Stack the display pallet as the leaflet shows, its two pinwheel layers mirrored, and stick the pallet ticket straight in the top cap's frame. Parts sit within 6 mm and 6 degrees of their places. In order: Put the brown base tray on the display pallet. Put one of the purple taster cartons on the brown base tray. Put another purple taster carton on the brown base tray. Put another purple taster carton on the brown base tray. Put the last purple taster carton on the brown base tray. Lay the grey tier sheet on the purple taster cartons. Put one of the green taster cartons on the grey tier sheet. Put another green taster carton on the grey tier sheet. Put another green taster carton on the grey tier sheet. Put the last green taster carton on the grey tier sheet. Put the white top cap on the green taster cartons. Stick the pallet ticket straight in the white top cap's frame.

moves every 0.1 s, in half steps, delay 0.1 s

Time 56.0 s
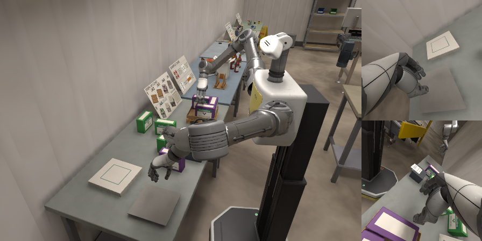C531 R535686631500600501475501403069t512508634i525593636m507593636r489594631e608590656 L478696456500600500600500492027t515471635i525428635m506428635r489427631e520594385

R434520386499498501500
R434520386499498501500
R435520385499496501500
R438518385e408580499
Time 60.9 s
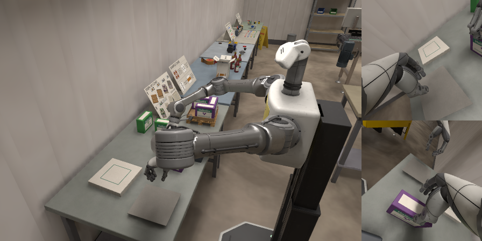C531 R488709524500600501460500408069t512508634i525593636m507593636r489594631e562644599 L475696455500600500594500467027t515471635i525428635m506428635r489427631e498593376

R503546503
R503550500
R503548500
R504540502
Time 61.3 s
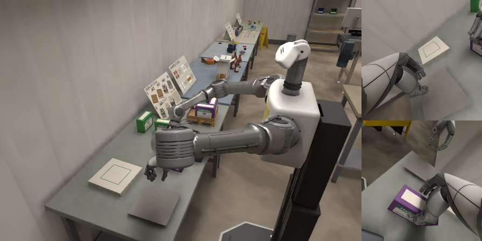C531 R488720525500600501460501408069t512508634i525593636m507593636r489594631e563650597 L475696455500600500594500467027t515471635i525428635m506428635r489427631e498593376

R504522502
hold
hold
hold
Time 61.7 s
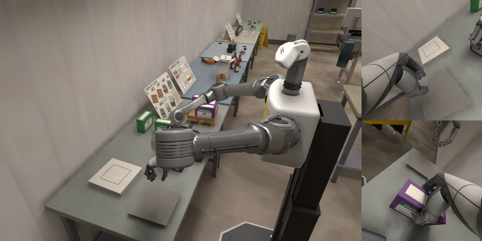C531 R488723525500600501460501408069t512508634i525593636m507593636r489594631e563652597 L475696455500600500594500467027t515471635i525428635m506428635r489427631e498593376

R501496499t500503500i500498500m500496500r500496500
Rt501506500i500494500m500493500r500493500
Rt502509500i500491500m500490500r500490500
Rt502511500i500489500m500489500r500489500
R504498502t500499500i500489500m500489500r500489500
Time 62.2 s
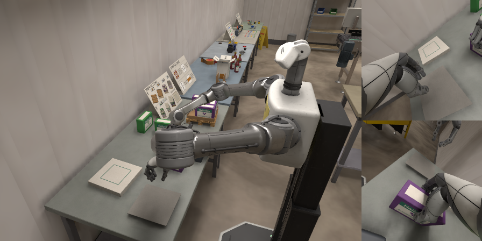C531 R488723525500600501460501408054t513514634i525584636m507584636r489584631e563652597 L475696455500600500594500467027t515471635i525428635m506428635r489427631e498593376

Rt500499500i500499500m500499499r500496500
Rt501515498i499493498m499496498r500499500
R504496502t503533494i499488497m499494497r500498500
R503478500t504543489i499481495m500490497r500496499
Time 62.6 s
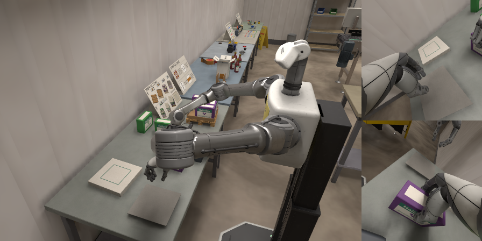C531 R488723525500600501460501408052t513514634i525582635m506583635r488583631e563651597 L475696455500600500594500467027t515471635i525428635m506428635r489427631e498593376

R501452499t504540490m500489497r500495499
R503416500t504541489i498478495m500486497r500494499
R505384506t504540489
R509368519500506500500t504540489
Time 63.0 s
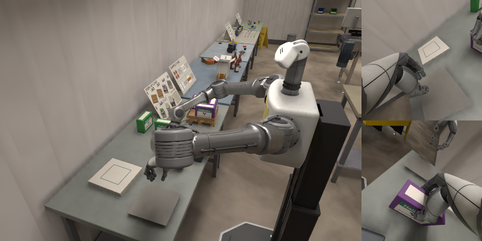C531 R488712525500600501460500408051t513515634i525582635m507583636r488583632e563643600 L475696455500600500594500467027t515471635i525428635m506428635r489427631e498593376

R510368537500512500500t504541489
R517382561500518500500t504541489
R523402583500524500500t504541489
R529426604500530500500t504541489
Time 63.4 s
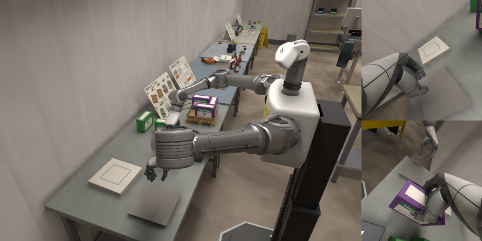C531 R491687537500600501449501414051t513515634i525582635m507583636r488583632e571629610 L475696455500600501594500467027t515471635i525428635m506428635r489427631e498593376

R531446617500534500500t504541489
R532462627500538500500t504541489
R530472628500538500500t504541489
R532482630500538500500t504541489
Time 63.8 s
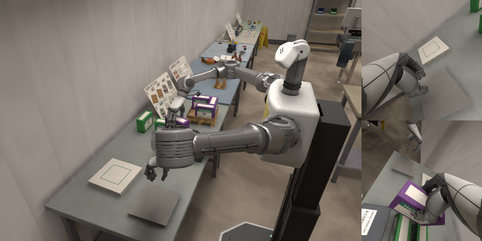C531 R496680559500600500431500427051t513515634i525582635m507583636r488583632e590621620 L475696456500600500594500467027t515471635i525428635m506428635r489427631e498593376

R530486628500536500500t503541489
R527488628500536500500t503541489
R526488627503538500500t503541489
R529482621503538500500t503541488
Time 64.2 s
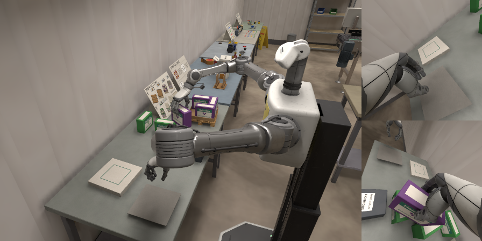C531 R502679586500600499415499448051t513515634i525582635m507583636r488583632e606617624 L475696456500600500594500467027t515471635i525428635m506428635r489427631e498593376

R532476618503538500500t503541488
R533474620500536500500t503541489
R532476624500536500500t503540489
R533478625503538500500t503540489
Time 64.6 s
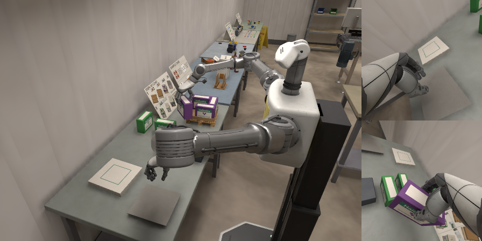C531 R508675615500600499403500475051t513515634i525582635m507582636r488583632e617612625 L475696456500600500594500467027t515471635i525428635m506428635r489427631e498593376

R533480623503538500500t503541488
R533480625503538500500t503541488
R532478627503538500500t503541488
R530480628503536500500t503540489
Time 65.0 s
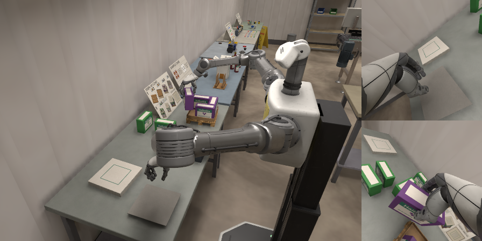C531 R515673642500600500400500502051t513515634i525582635m507583636r488583632e623609625 L475696456500600500594500467027t515471635i525428635m506428635r489427631e498593376

R530484623503536500500t503540489
R527500607503532500500t503540489
R524516584503526500500t503540489
R518528549503516500500t503540489
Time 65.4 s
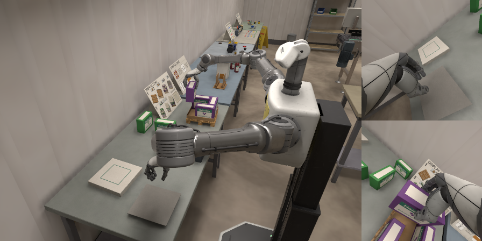C531 R520675665500600500403500525051t513515634i525582635m507583636r488583632e622611625 L475696456500600500594500467027t515471635i525428635m506428635r489427631e498594376

R511528517t503540489
R503516497t503540489
Rt503540489
Rt503540489
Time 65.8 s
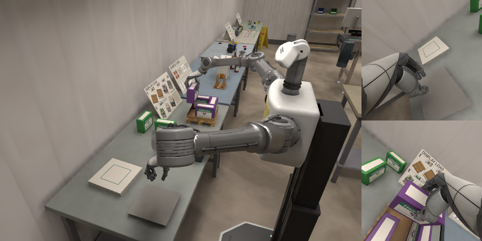C531 R521680668500600500404500527051t513515634i525582635m507583636r488583632e622614625 L475696456500600500594500467027t515471635i525428635m506428635r489427631e498593376

R503490494t503540489
Rt503540489
Rt502540489
R503488494t502540489
R503488492t502540488
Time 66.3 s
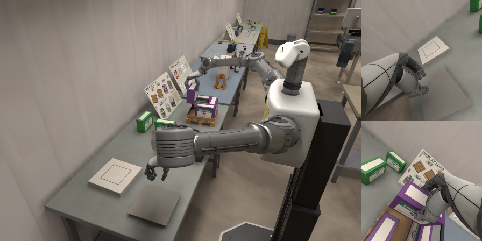C531 R521680668500600501404500527051t513515634i525582635m507583636r488583632e622614625 L475696456500600500594500467027t515471635i525428635m506428635r489427631e498594376

Rt502540488
Rt502540489
Rt502540489r501493498
Rt502540489
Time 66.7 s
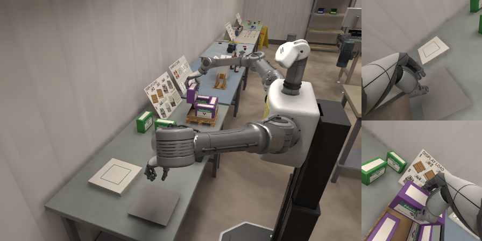C531 R521680668500600501404500527051t513515634i525582635m507583636r489583632e622613625 L475696456500600500594500467027t515471635i525428635m506428635r489427631e498593376

R503496494t502540489
R503514492501500499500t502540488r500494499
R503536492504500499500t502540488
R503560494t502540489
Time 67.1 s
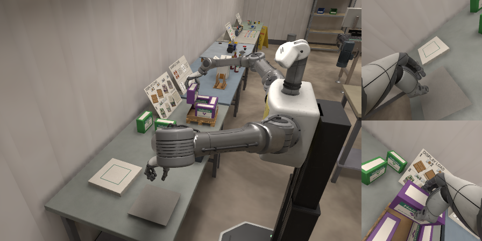C531 R521684667500600502404500527051t513515634i525582635m507583636r489583631e622615625 L475696456500600500594500467027t515471635i525428635m506428635r489427631e498594376

R507568499t502540489
R516564502t502540489
R518550505t502540489
R513542502t502540489
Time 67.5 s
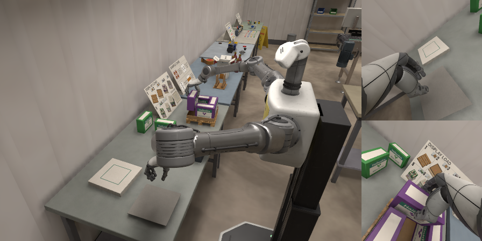C531 R523699668500600502404500527051t513515634i525582635m507583636r489583631e622623625 L475696456500600500594500467027t515471635i525428635m506428635r489427631e498593376

R504536499t502540489
R500534497501500499500t502540489
R500530497t502540489
R502522496t502540489
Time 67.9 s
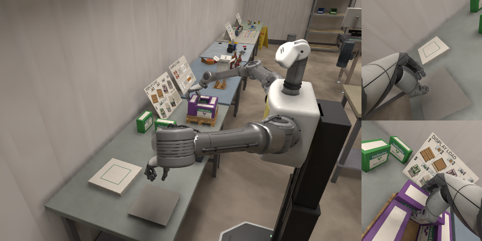C531 R523708669501600502404500527051t513515634i525582635m507583636r489583631e620628624 L475696456500600500594500467027t515471635i525428635m506428635r489427631e498594376

R503510497t502540489
R502496496t502540489
Rt502540489
Rt502540489
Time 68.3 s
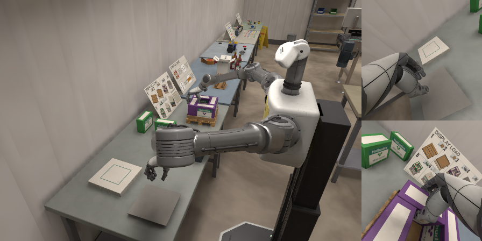C531 R524711669501600502404500527051t513515634i525582635m507583636r489583631e619630624 L475696456500600500594500467027t515471635i525428635m506428635r489427631e498593376

Rt502540489
Rt502540489
Rt502540489
R502488496t502540489
Rt502540489
R500488497t502540489
Rt502540489
Rt501540489
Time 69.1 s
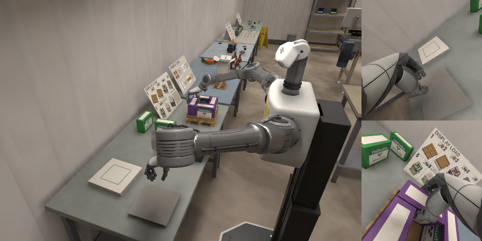C531 R523711669501600502404500527051t513515634i525582635m507583636r489583631e619630624 L475696456500600500594500467027t515471635i525428635m506428635r489427631e498594376

Rt501540489
R503492494t501540489
R503498494t501540489
R502498496t501540489
Rt501540489
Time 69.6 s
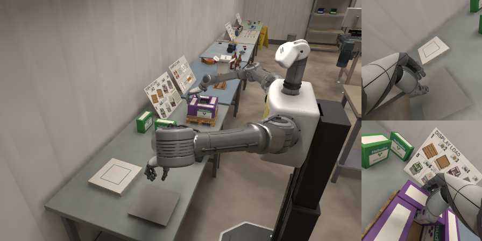C531 R523711669501600502404500527051t513515634i525582635m507583636r489583631e619630624 L475696456500600500594500467027t515471635i525428635m506428635r489427631e498593376

Rt501540489
Rt501540489
R503500497t501535491i499482496m500488496r500495499 Lm500499500
Rt500515498i500492499m500495499r500498500 Lt499504499i500496500m500496500r500496500
R502498496t500499500i500501500m500500501r500501500 Lt499507499i500493500m500492500r500492500
R502496496m500501500 Lt498510500i500490501m500490500r500490500
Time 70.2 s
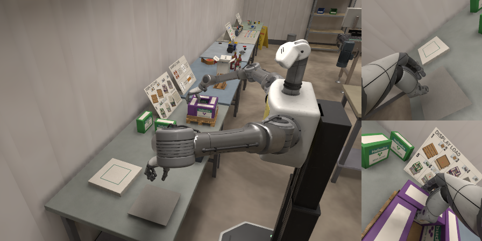C531 R523711669501600503404500527053t513514634i525583635m507583636r489583631e619631624 L475696456500600500594500467034t515474634i525424635m506424635r489424631e498594376

Rr500501500 Lt498511500i500489500m500489500r500489500
Rt500501500i500501500m500501500r500501500 Lt498511500i500489500m500489500r500489500
R503494494t500499500i500502500m500502500r500502500 Lt498511500i500489500m500489500r500489500
R502480496t499495500i500506500m500506500r500506500 L502500496t498511500i500489500m500489500r500489500
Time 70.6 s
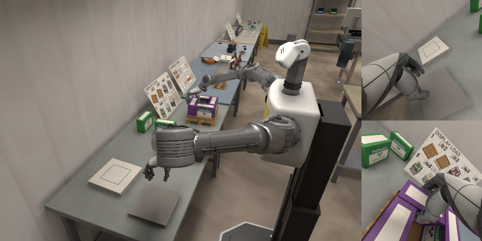C531 R523711668501600502404500527056t512513634i525585635m507585636r489585631e619630624 L475696456500600500594500467061t512487634i525410635m507410635r489410631e498594376

R500462497t499494500i500510500m500508499r500509500 L500502494t498511500i500489500m500489500r500489500
R497434497500496500500t499494500i500511500m500509499r500511500 L499504493t498511500i500489500m500489500r500489500
R497412494500490500500t499494500i500510500m500509499r500511500 L500504492t498511500i500489500m500489500r500489500
R494420473499472501500t499492500i500510500m500510500r500511500 L502502493t498511499i500489500m500489500r500491500
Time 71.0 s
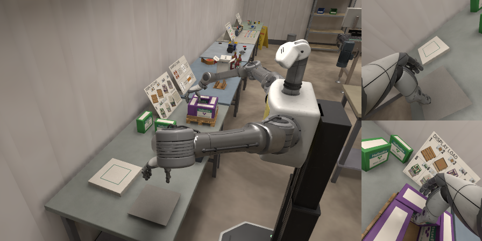C531 R523700668501600503403500524074t511506634i525597636m507595635r489597632e620624625 L475697455500600500594500467090t510502634i525396636m507396636r489396631e498594376

R492452447497454500500t499491500i500510500m499510500r500510500 L502502493501498499500t499509499i500495500m500491500r500492500
R486482433497444500500t498490500i500507501m499511500r500510500 L500504494i500496499r500494500
R484496433496440498500t498490499i500505500m500511500r500509500 L497504494
R484502433496440498500i500505499 L497506491503500500500r500499500
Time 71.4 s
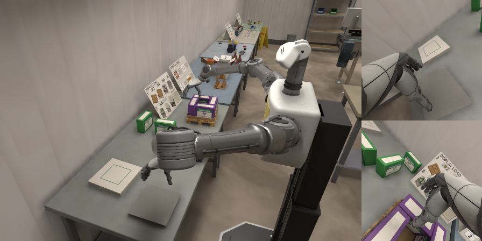C531 R520694657500600502401500488100t509493634i525609636m506609636r489610632e620625625 L475698454501600501595499468104t509510633i525389635m507388636r489387631e498595375

R484500433497440500500 L497506491i500499500
R485502432497440500500 L499506490
R485502429497440497500 L496504490
R485506429497440497500 L496506490501500499500
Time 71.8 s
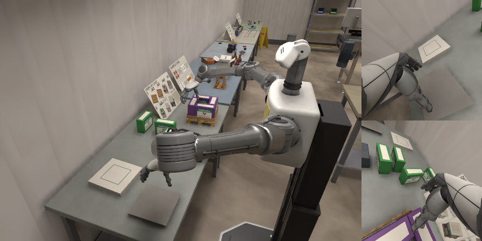C531 R517694643500600500415501448104t509490633i525609636m507613636r489613632e613630624 L474699453501600502595500468104t509510633i525388635m507388636r489387631e499596374

R485506432497440497500 L498508489
R485508432497440497500 L498508489503498500500
R488508432497440497500 L498508489503498500500
R486508433499440496500 L498510489
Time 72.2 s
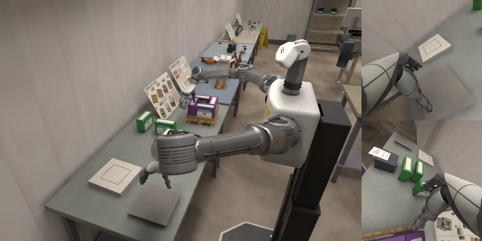C531 R514696632502600500439501420104t509490633i525609636m507613636r489613632e602633622 L473701451501600503595500469104t509510633i525388635m507387636r489387631e500597372

R485508434499440496500 L498510486501498499500
R484506433499440496500 L495510486
R484504430500442497500 L493510484503498500500
R484502430500442497500 L495510486
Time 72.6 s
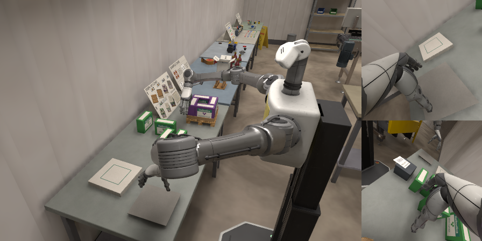C531 R511697619504600500478501402104t509490633i525609636m507613636r489613632e589635618 L472703449502600504595499470104t509510633i525388635m507387636r489387631e500598371

R486502430500440497500 L496510487504500499500
R486502430500440497500 L496512487
R488504432502440496500 L495514486501498499500
R488504432502442496500 L495514483501498499500
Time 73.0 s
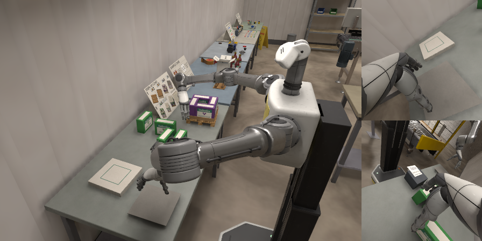C531 R508698605504600502520501402104t509490633i525609636m507613636r489613632e577635612 L470706447503600506595499470104t509510633i525388635m507387636r489387631e501600369

R488504435502442496500 L495514483503498500500
R486504433500440497500 L495512483503498500500
R485504432500440497500 L495512486503498500500
R486504433503442497500 L493512484504498499500
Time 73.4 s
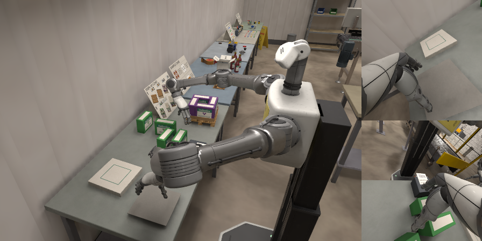C531 R505700592505600505559501419104t509490633i525609636m507613636r489613632e565634605 L469709444503600508596499471104t509510633i525388635m507387636r489387631e502601367

R489504436503444497500e442488456 L495512486
R493502455501460499500e459486468 L498508489
hold
R504498499 L503498500
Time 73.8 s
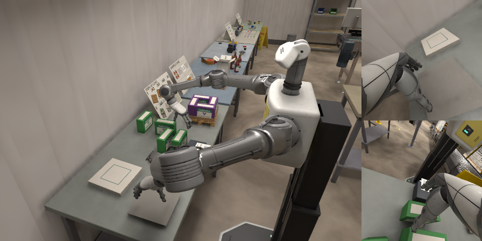C531 R502701581504600508582502443104t509490633i525609636m507613636r489613632e558632600 L467712441504599510596499472104t509510633i525388635m507387636r489387631e503602365

hold
hold
hold
R501500499
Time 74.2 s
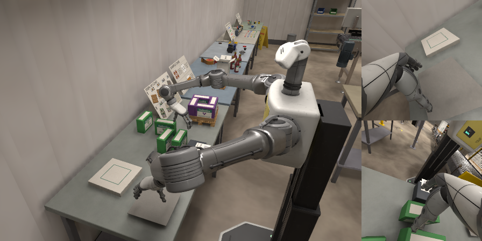C531 R503701581504600508582501443104t509490633i525609636m507613636r489613632e558632600 L468711441504599509596499472104t509510633i525388635m507387636r489387631e503602365

R504502502
hold
R504500502
hold
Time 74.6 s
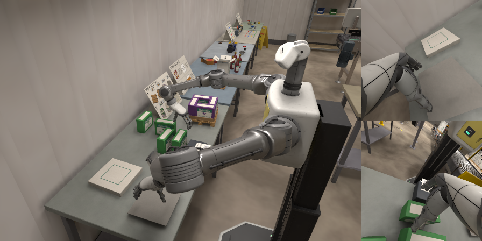C531 R503701581504600508582501443104t509490633i525609636m507613636r489613632e558632600 L467712441504599509596499472104t509510633i525388635m507387636r489387631e503602365

hold
R497500473500476500500e472490477 L500504494501498499500
R490502446501452499500e452476458 L496510490
R484500430503440500500e439466447 L495512486
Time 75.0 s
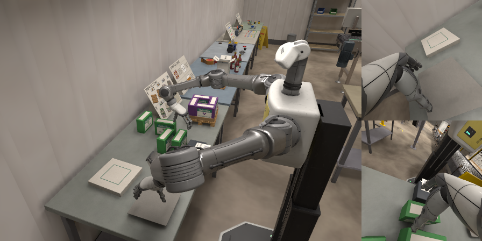C531 R502701578503600508588501452104t509490633i525609636m507613636r489613632e554629596 L467712441504599510596498473104t509510633i525388635m507387636r489387631e503603365

R485500432503440500500e444472446 L496514484503498500500
R486502436503442500500e448474445 L498512486504498499500
R486504439503442500500e449474440 L496510487
R489506439503442500500e454480442 L498512486501498499500
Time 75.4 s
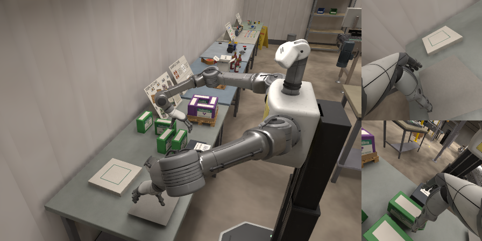C531 R498703563499599511600502498104t509490633i525609636m507613636r489613632e544623586 L466716437505599512596498473104t509510633i525388635m507387636r489387631e503604364

R491504435501442499500 L496512487503498500500
R491506432501442499500 L495514489
R489504433501440501500 L495510491503500500500
R489508436501440501500 L496512490503498500500
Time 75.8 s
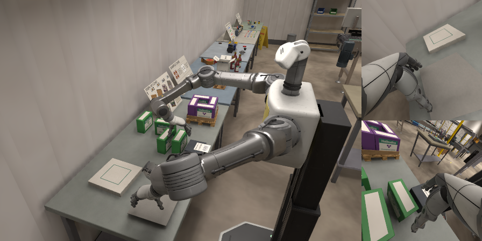C531 R495704551495599511594501535104t509490633i525609636m507613636r489613632e537620575 L464718435505599513597498474104t509510633i525388635m507387636r489387631e504606363

R488508440501442501500 L499510490
R486506439501442501500 L497510491501498499500
R485502437503442503500 L495512491
R488504437500442503500 L496512490503498500500
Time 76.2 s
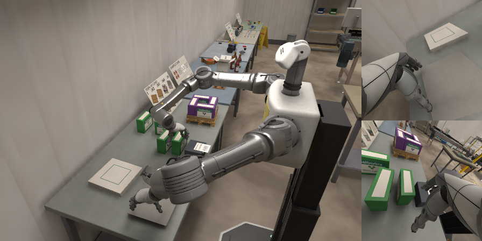C531 R492706538490599509571501570104t509490633i525609636m507613636r489613632e532617565 L463721433506599515597498475104t509510633i525388635m507387636r489387631e504608362

R489504439500442503500 L499510490
R489504439500442503500 L498506489503498500500
R489504439500442503500 L496506490
R488506440500442503500 L496506490501500499500
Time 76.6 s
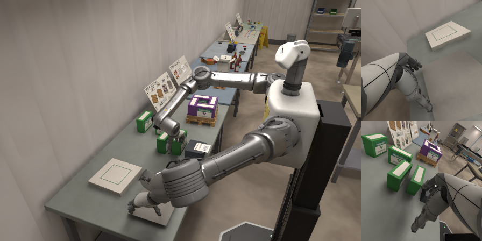C531 R488707523485599503531502595104t509490633i525609636m507613636r489613632e529614557 L462723430506598517597498476104t509510633i525388635m507387636r489387631e505609361

R486506439500442503500 L497508491501500499500
R488504440500442503500 L499506493
R489502439500440503500 L500506494
R489502442500440503500e495498480 L500504494501498501500
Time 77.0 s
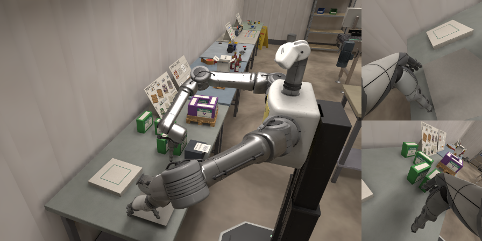C531 R485708510484599497489501599104t509490633i525609636m507613636r489613632e527611550 L461725428507598518597497476104t509510633i525388635m507387636r489387631e505610361

R488506443497442503500 L500506494
R486506444497442503500 L500506494
R486506442497442503500 L500504494501500499500
R486504442497442503500 L500502494
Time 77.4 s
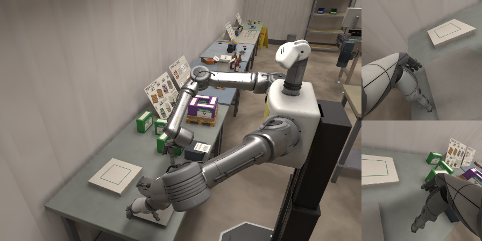C531 R482710499486598491453502588104t509490633i525609636m507613636r489613632e526610546 L460727427507598519597498477104t509510633i525388635m507387636r489387631e506611360

R488506440497442503500 L499502496
R486514442497442503500 L500502497
R488528443496444501500 L501500499
R491556456496456501500 L501500499500498500500
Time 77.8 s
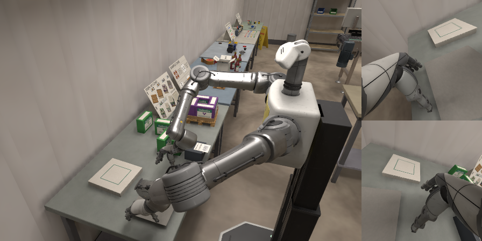C531 R479713486490598484421502561104t509490633i525609636m507613636r489613632e526611544 L460728426507598519597497477104t509510633i525388635m507387636r489387631e506611360

R497580473496470501500 L501500499
R500576489499484501500 L501502499
R500554497 L503500497
R501526501 L503500497503500500500
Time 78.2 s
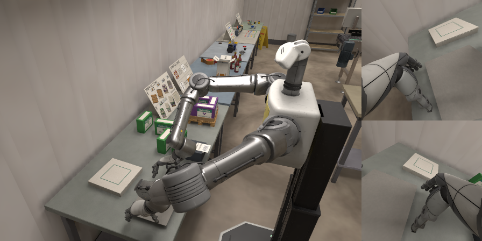C531 R478728480494598482410502544104t509490633i525609636m507613636r489613632e526621541 L459728425507598519597497478104t509510633i525388635m507387636r489387631e506612360

R503508503
L503498500500500500500
hold
hold
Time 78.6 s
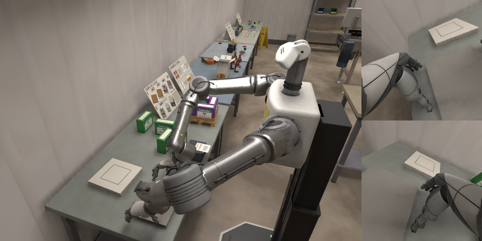C531 R478729480493598482411502545104t509490633i525609636m507613636r489613632e526622541 L459728425507598520597497478104t509510633i525388635m507387636r489387631e506612360

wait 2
L504496502
hold
L503496503
hold
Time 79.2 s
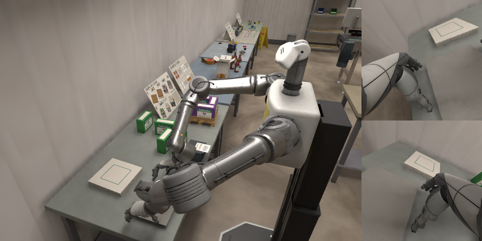C531 R478729480493598481411502545104t509490633i525609636m507613636r489613632e526622541 L459728425507598520597497478104t509510633i525388635m507387636r489387631e506612360

hold
hold
R506514500 L503520506
R509532497499500501500 L504540510
R507544496e503526492 L505550509e494554508
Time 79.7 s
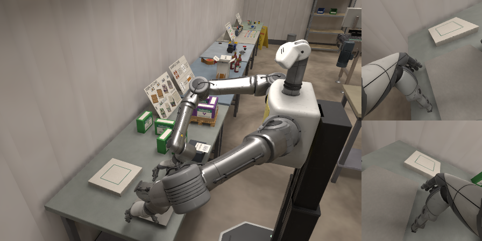C531 R478733480493598481411502545104t509490633i525609636m507613636r489613632e526625540 L460732426508598520597497478104t509510633i525388635m507387636r489387631e505616361

R506542495e503538486 L505544506e503554500
R503528492500500500500 L507528507e503542500
R500512489 L507508510e501524501
R500502494 L505498509
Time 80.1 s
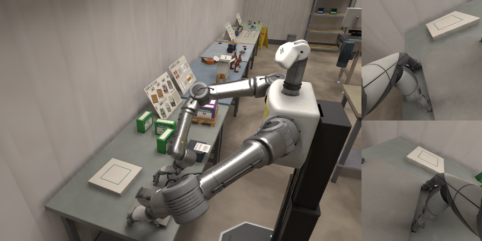C531 R478739478493598481411503545104t509490633i524610636m507613636r489613632e526630537 L460739428508598520597497478104t509511633i524388635m507387636r489387631e506623360

Ri500503499
Ri501504499
hold
Rt501504501i501501500m500498500r500499500 L504498504t501495501i501503501m500502500r500502500
